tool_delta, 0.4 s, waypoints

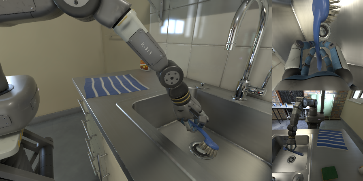R 208 288 384, 51 85 11, -73 37 57, 19, tips 0 -16 121, 13 0 122, 0 17 121, -15 0 124. Camera 1150, 0 38 93, 100 0 0

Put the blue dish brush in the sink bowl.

R526525558500500500485t500512493i478500486m500483491r525500483
